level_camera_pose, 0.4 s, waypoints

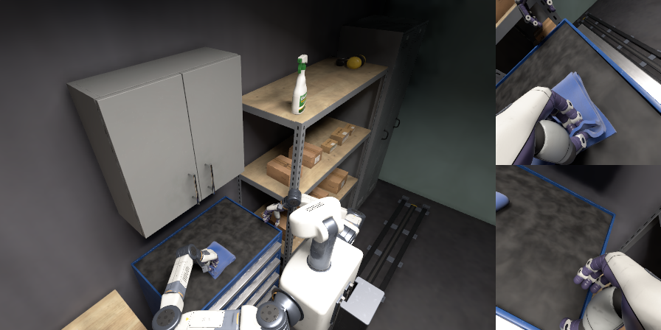R 104 1177 1078, -12 96 -25, -77 7 64, 51, tips 15 14 125, 21 80 126, 4 80 126, -12 80 122, -27 82 109. L -204 1218 821, -2 100 -2, -70 -3 -71, 2, tips 15 -43 122, 20 -60 124, 3 -59 124, -13 -58 122, -28 -59 109. Base. Camera 1252, -1 59 81, 100 2 0
R526794519488596475423507564051t500500500i500500500m500500500r500500500l500500500 L449805455498600498430497429002t500500500i500500500m500500500r500500500l500500500 B500500500

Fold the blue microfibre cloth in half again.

R526794519488596476423507564051i500501499m500501500 L449803455498600498430497429000t504474486i500518493m501509497r500503500l500503500
